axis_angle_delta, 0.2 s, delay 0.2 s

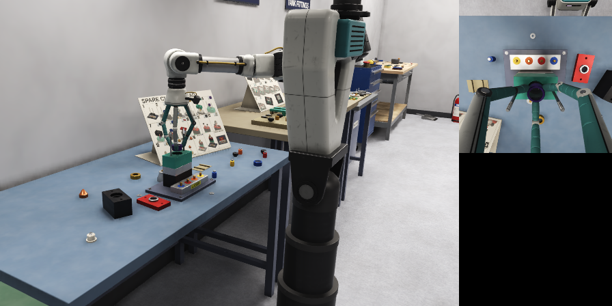R 594 -285 155, 0 0 -100, 50 87 0, 30, tips 0 -20 199, 19 11 199, -19 11 199. Base. Camera -237 823 548, 47 -84 -29, -87 -49 3

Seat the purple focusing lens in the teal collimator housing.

position: -0.1 0.0 -1.1; gripper: 1.5; thumb: 0.0 1.1 -0.3; index: -1.8 -1.1 -0.6; middle: 1.8 -1.1 -0.6
base: 0.0 0.0 0.0
